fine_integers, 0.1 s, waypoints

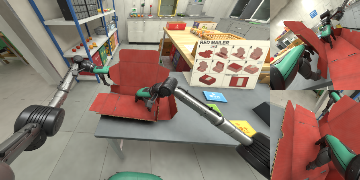R 494 -5 15, 1 2 -100, 60 80 2, 61, tips 15 -8 124, 14 91 127, 7 45 63, -10 43 56, -22 42 51. L 606 176 77, -8 -46 -89, -9 89 -45, 42, tips 15 -8 117, 15 -86 118, 6 -44 74, -10 -40 66, -21 -39 60. Base. Head 4 32. Camera 178 7 442, 71 6 -70, 7 -100 -1
49415,-482,1520,9878,29811,306,6068,1454,-768,12421,1421,9072,12744,667,4527,6284,-1000,4338,5581,-2199,4152,5092,60621,17579,7696,1120,-29575,7151,4163,1473,-797,11745,1504,-8568,11813,613,-4352,7425,-971,-3974,6595,-2123,-3892,5966,0,0,0,686,5649

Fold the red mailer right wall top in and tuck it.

49332,-822,-536,9934,29909,89,4604,1571,1642,12711,1537,7787,12843,668,4377,6444,-1020,4278,5631,-2135,4143,5152,59766,21356,10606,2926,-30216,7358,4052,1477,-810,11749,1626,-8422,11827,614,-4365,7468,-972,-3973,6601,-2088,-3884,5881,-9,-14,-1,558,5832
